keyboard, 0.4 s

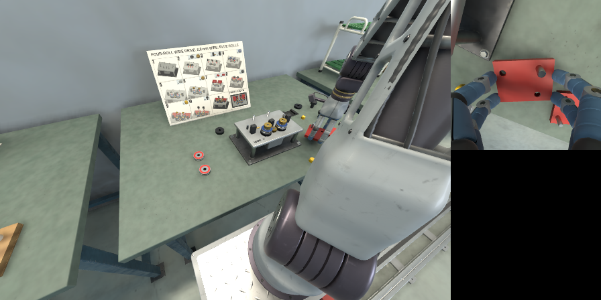R 373 397 456, 0 100 1, 57 0 82, 75, tips 18 -47 147, 18 44 146, -18 44 147, -18 -47 146. Base. Head -24 48. Camera 443, 0 74 67, 100 0 0

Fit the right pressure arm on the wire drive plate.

> a26 r56 w25 q42 x15
